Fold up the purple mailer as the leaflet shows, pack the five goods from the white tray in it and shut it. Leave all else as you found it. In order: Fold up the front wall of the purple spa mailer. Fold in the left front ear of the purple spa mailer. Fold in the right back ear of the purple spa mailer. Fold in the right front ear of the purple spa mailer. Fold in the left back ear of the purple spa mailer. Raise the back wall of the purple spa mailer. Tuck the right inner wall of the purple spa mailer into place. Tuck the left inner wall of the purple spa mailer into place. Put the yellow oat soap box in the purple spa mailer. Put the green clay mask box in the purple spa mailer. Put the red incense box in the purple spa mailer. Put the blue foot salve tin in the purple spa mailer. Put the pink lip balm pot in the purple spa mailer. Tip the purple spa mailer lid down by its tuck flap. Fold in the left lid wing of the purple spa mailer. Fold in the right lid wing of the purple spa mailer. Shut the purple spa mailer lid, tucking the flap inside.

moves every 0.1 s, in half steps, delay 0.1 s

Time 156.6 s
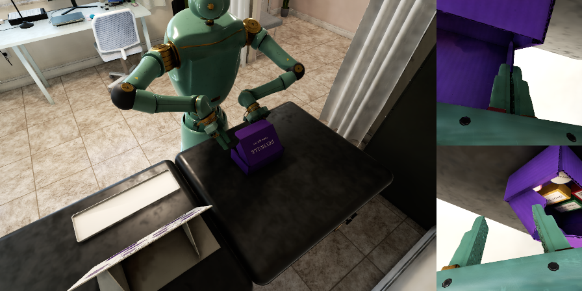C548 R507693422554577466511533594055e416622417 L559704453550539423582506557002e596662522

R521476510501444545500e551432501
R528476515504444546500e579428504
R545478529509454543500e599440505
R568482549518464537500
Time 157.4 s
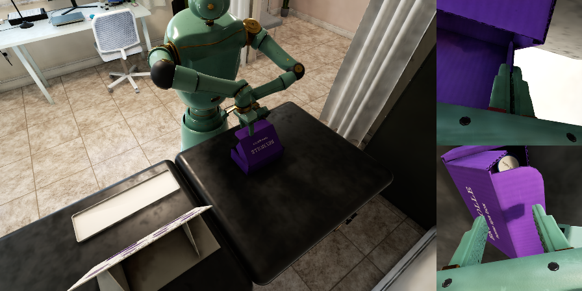C548 R531686439517598505446505584055e454603420 L559704453550539423582506557002e596663522

R522540518507502503500
R505518505
R500502500500500498500
R498500500
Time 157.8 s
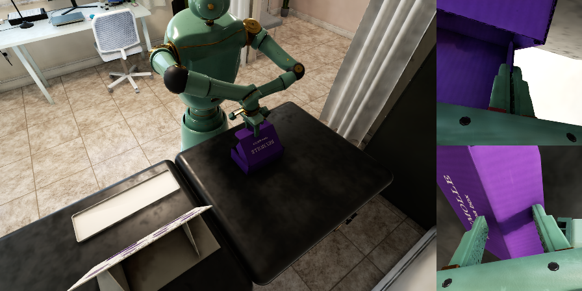C548 R535692442514599509447500585055e463609422 L559704453550539423582506557002e596663522

hold
hold
L500504502503498503520
hold
L500504502504500501500
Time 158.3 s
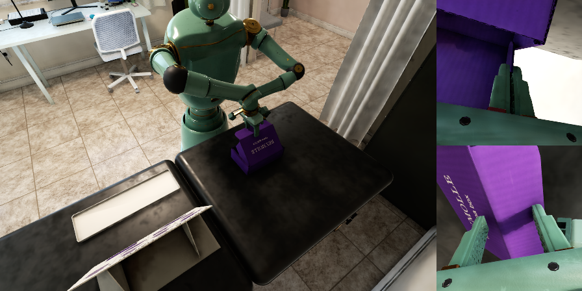C548 R535692442515598509447500585055e463609421 L559704453550539423582507557004e596663522

hold
L499500504
L495490526e504518528
L499480551e511534559
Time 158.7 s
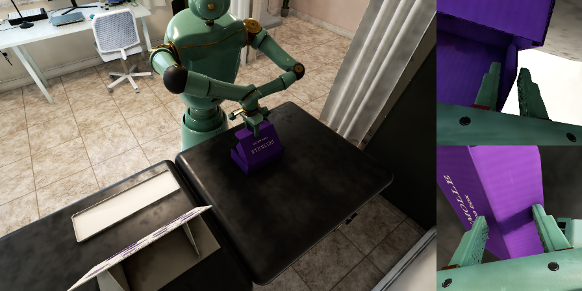C548 R535692442515599509447500585055e463609421 L559705453550541424582506557022e596663522

L539484559502504498500e540498579
L583496552505512495500e567436584
L581500526516530490500e571388565
L558498502527550484500e557370547
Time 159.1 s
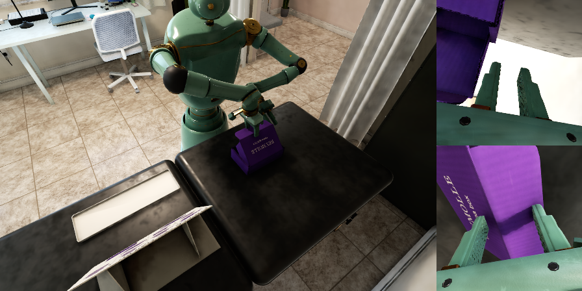C548 R535692442515599509447500585055e463609421 L567702465547542422584504553022e604660538

L536498488532558479500e539392547
L525498482534560478500e523422552
L518498480535562480500e514438544
L516498480533562481500e507442523
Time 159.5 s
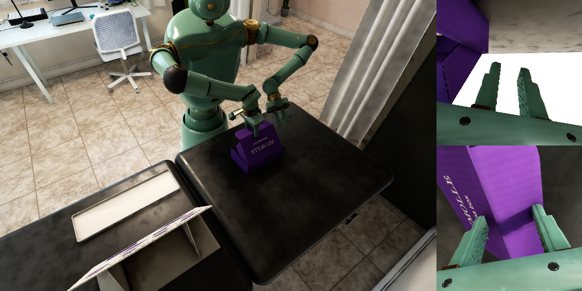C548 R535692442515599509447500585055e463609421 L577703463521555419597482513022e613637549

L516498480533562481500e504434499
L514498481533560481500e495426466
L512496481526548486500e490424455
L509496484519534492500e485436450
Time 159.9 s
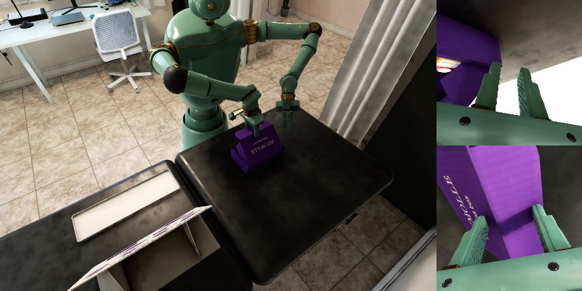C548 R535692442515599509447500585055e463609421 L581703459495573432588470462022e614623549

L507500486515526493500e477436441
L510500488514526491500e473442442
L512500487514524491500e478464456
L511504483515522493500e484484463
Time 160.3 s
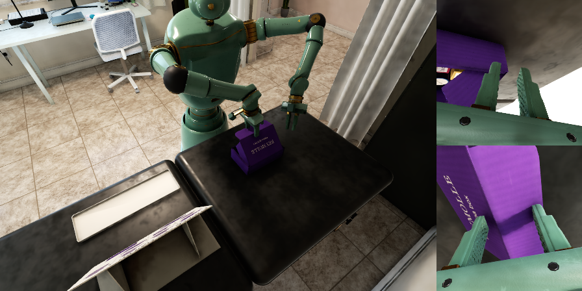C548 R535692442515599509447500585055e463609422 L583703456486581444574471439022e610609537

L511506477515522495500e492508471
L509506476514522497500
L506506480514520497500
L508508482514520497500e500540482
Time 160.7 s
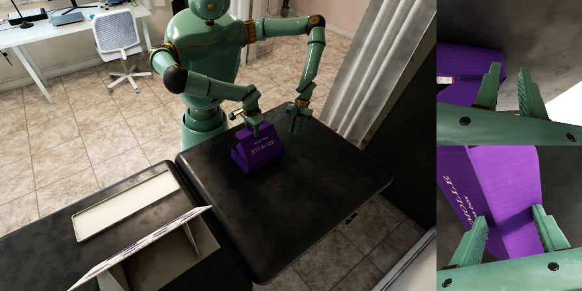C548 R535692442515599509447500585055e463609421 L586704451481588456562476425022e608611531

L512514463516516501500e492556465
L516528433520510506500e476580434
L510538414521504510500e452588408
L487540413517502511500e432580400
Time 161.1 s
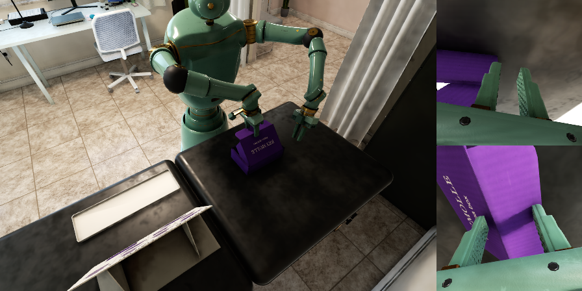C548 R535692443515599509447500585055e463609421 L589708442475592470552487416022e606624522

L470534416512500508500e414576406
L443532426507498505500e409568419
L412532435e412546433
L399528438500498498500e412530441
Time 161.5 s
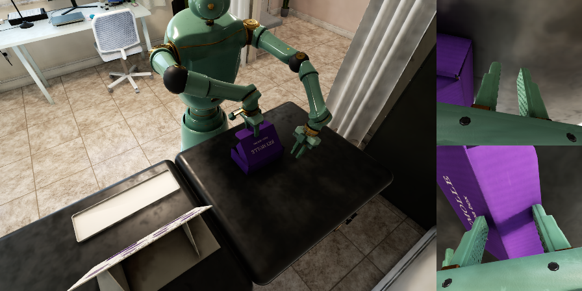C548 R535692442515599509447500585055e463609421 L582716423467592481551500414022e588641502

L394526443
L414518471
L439508509
L465502520
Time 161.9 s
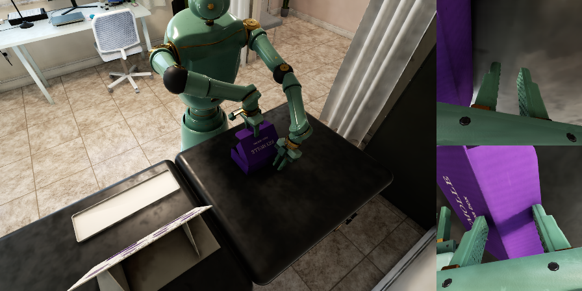C548 R535692442515598509447500585055e463609421 L561722413467593481552501414022e572647492

hold
L498498502
hold
hold
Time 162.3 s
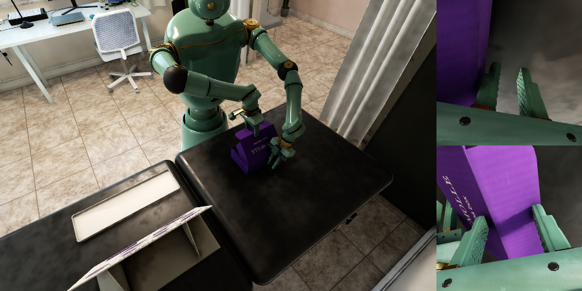C548 R535692442515598509447500585055e463609421 L556723415468593480552500415022e577645494

hold
hold
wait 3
R497514503493500495500 L500498500
R495526505486500493500
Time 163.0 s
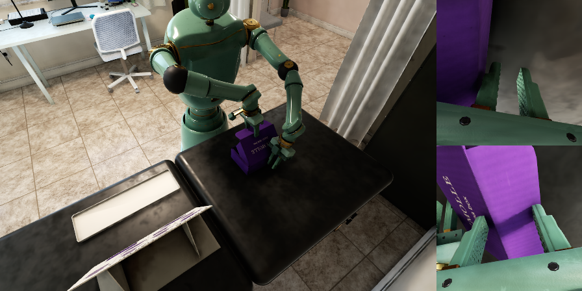C548 R535692442515598508447501585055e463609421 L556723415468593480552500415022e577645494

R499530504486500491500e509496504
R503530497485500489500
R508530488484500491500
R508530482484500491500
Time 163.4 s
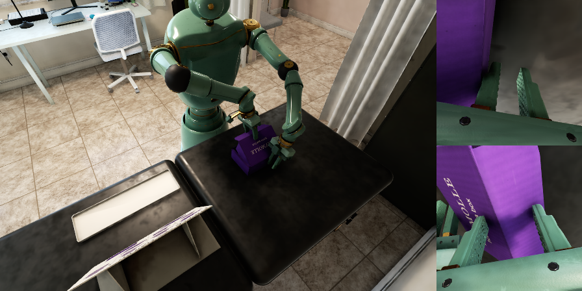C548 R535699443522597497447514584055e464608422 L556722415468593480552500415022e577645494

R511528477479500490500
R511526477477500489500
R509522486488500492500
R503522495502500500500
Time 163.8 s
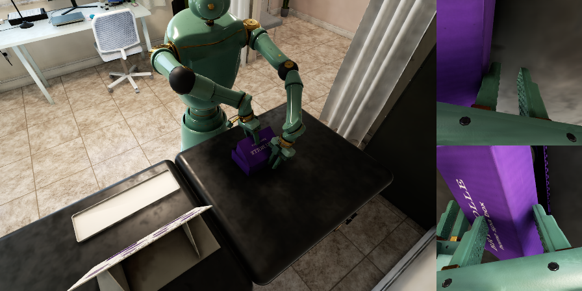C548 R538705439529594485449529581055e467611423 L557722415468593480552500415021e577645494

R498520502507500503500
R494520509507500505500
R491520514512500508500
R486518521517500511500
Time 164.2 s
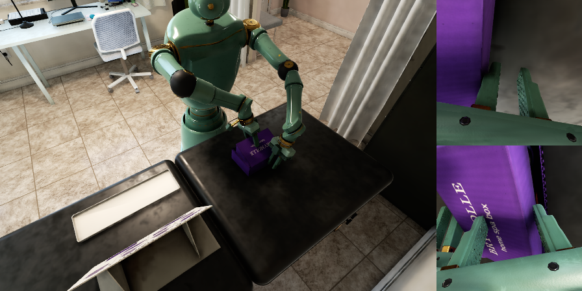C548 R537709440527596489448524582056e468614422 L556722415468593480552500415022e577645494

R483518526523500513500
R485518524528500516500
R491512516521500512500
R496506509
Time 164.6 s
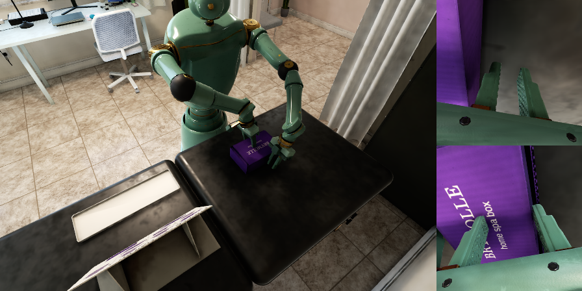C548 R534712444518598504447506584055e467618422 L556723415468593480552500415022e577645494

L500498502
hold
hold
R499508504511500506500
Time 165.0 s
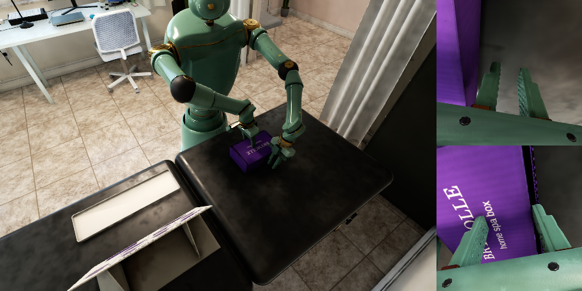C548 R534712444517598505447505585055e467619421 L557723415468593480552500415022e577645494

R497514507519500510500
R499510504514500507500
R499508504
hold
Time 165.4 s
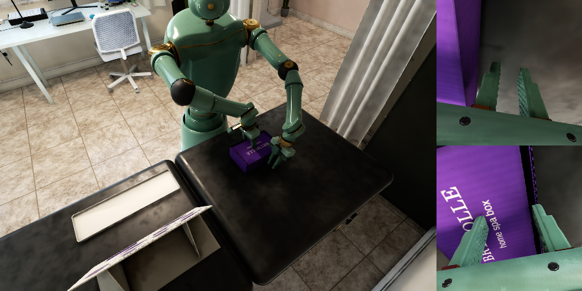C548 R534713444513598513447496585055e467622421 L556722416468593480552500415022e577645494

hold
R497474503502500502505e496476501 L520474500500500500508
R489440498 L541444501
R466426485500500498500 L550422516e545448521
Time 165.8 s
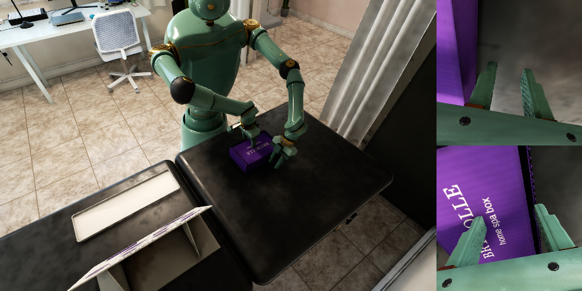C548 R534709444512598513447496585060e467620421 L560719415468593480552500415030e578644494

R438434470495500497500 L552414534e561436536
R422450459493500497500 L551422557502500500500e571436554
R412460453493500497500 L549432577503500497500
R408464452493498495500 L546448592505500495500
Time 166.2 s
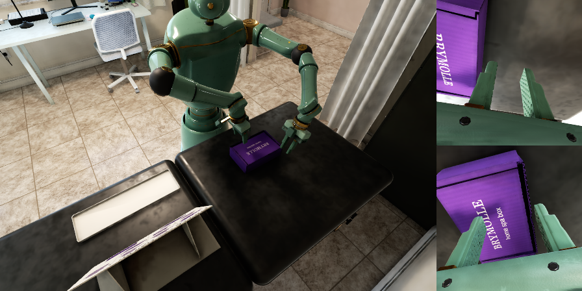C548 R520696436515598509447501585060e452608418 L571702425469593480552499415030e591630503

R406466451493498495500 L542460601507500494500
R406466451493500497500e377506506 L541464606507500494500e551452585
R413466455493500497500e386514512 L541464606507500492500
R447478472496500499500 L541464606507498492500
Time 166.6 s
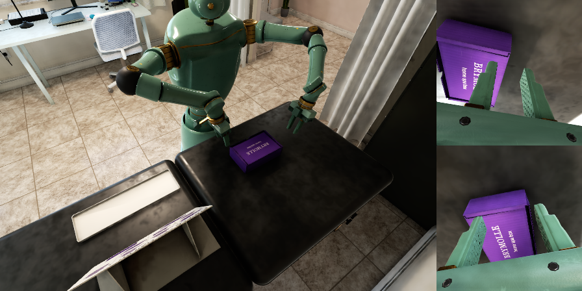C548 R500689425519598503447507584060e425607417 L581692447474595483553499415030e605619522

R482494492 L540468600507500494500
L528484564505500497500
L509496523
hold
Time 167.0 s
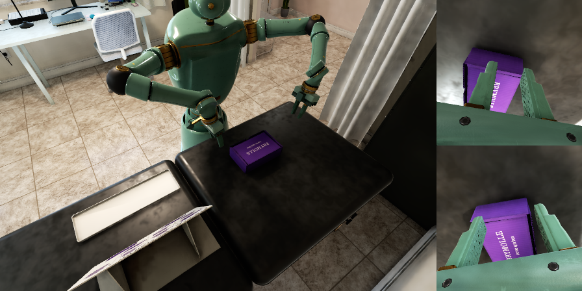C548 R495687423519598502447509584060e417608419 L588687464478597485554499416030e611613540

hold
hold
hold
hold
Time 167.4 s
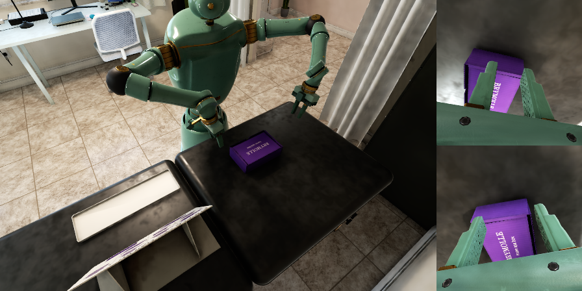C548 R495687423519598502447509584060e417608419 L588687464478597486554500416030e611613540

hold
hold
hold
hold
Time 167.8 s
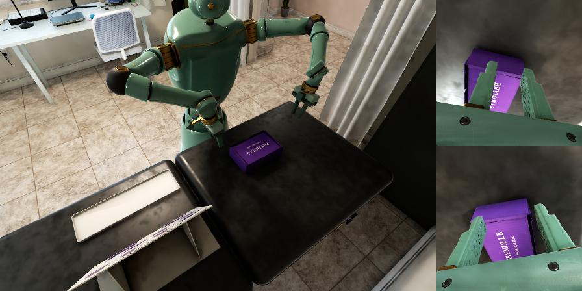C548 R495687423519598502447509584060e417608419 L588687464478597486554500416030e611613540

hold
hold
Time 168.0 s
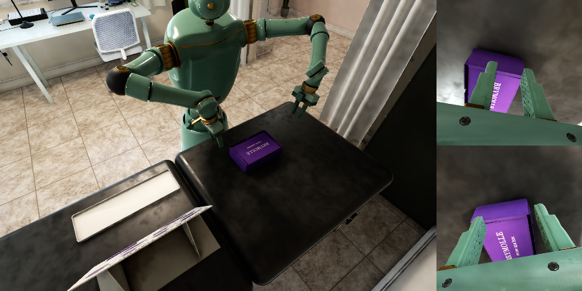C548 R495687423519598502447509584060e417608419 L588687464478597486554500416030e611613540

hold
hold
hold
hold
hold
hold
hold
hold
hold
hold
hold
hold
hold
L498498500
done
